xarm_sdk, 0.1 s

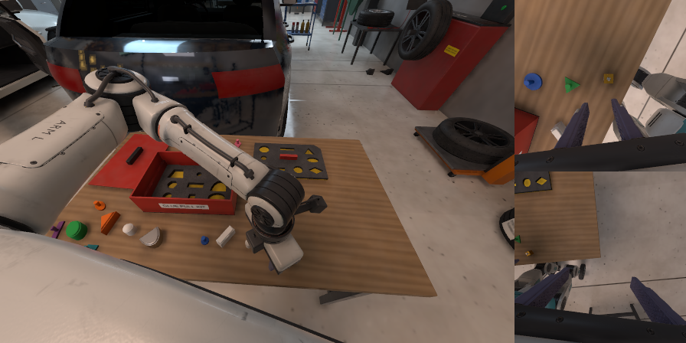R 336 -380 333, 0 0 -100, 0 -100 0, 128. L 274 36 59, 0 0 -100, -70 -71 0, 47. Base. Head 17 49. Camera 144 23 522, 62 19 -76, 30 -96 0
right.set_servo_cartesian([336.1, -380.3, 333.1, 180.0, 0.0, 0.0])
right.set_gripper_position(850)
left.set_servo_cartesian([273.9, 36.3, 59.2, 179.9, 0.0, -44.5])
left.set_gripper_position(314)
base.move(0.0, 0.0, 0.0)
head.move(17.2, 49.3)

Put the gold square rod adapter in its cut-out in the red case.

left.set_servo_cartesian([274.3, 36.3, 59.6, 179.9, 0.0, -44.5])
base.move(-0.3, 0.0, 0.0)
head.move(17.1, 49.3)
